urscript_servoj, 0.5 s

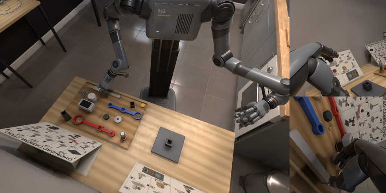R joints -43 40 -21 117 -37 -61 56, 269 -423 77, -16 -53 -83, 96 -28 0, 30, tips 17 24 123, 26 70 125, 6 70 125, -13 40 67. L joints 6 19 39 95 94 -96 -43, 494 354 278, 15 -73 -67, -68 41 -61, 96, tips 17 13 122, 29 -106 123, 6 -107 125, -18 -107 121. Torso joints 817. Base. Camera 842 -93 976, -51 -3 -86, -8 100 1
servoj([-0.7518, 0.7005, -0.3579, 2.0463, -0.6415, -1.0730, 0.9724]) # right
rq_move(176) # right
set_thumb([0.017, 0.024, 0.123]) # right
set_index([0.026, 0.070, 0.125]) # right
set_middle([0.006, 0.070, 0.125]) # right
set_ring([-0.013, 0.040, 0.067]) # right
servoj([0.1130, 0.3334, 0.6730, 1.6539, 1.6336, -1.6748, -0.7511]) # left
rq_move(0) # left
set_thumb([0.017, 0.013, 0.122]) # left
set_index([0.029, -0.106, 0.123]) # left
set_middle([0.006, -0.107, 0.125]) # left
set_ring([-0.018, -0.107, 0.121]) # left
set_torso([0.817])
set_base([0.000, 0.000, 0.0000])

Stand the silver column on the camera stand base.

servoj([-0.7362, 0.6889, -0.3689, 1.9975, -0.6637, -1.0481, 0.9974]) # right
set_thumb([0.017, 0.024, 0.124]) # right
set_index([0.025, 0.070, 0.125]) # right
servoj([0.1134, 0.3332, 0.6728, 1.6542, 1.6335, -1.6747, -0.7502]) # left
set_base([0.000, 0.000, 0.0002])
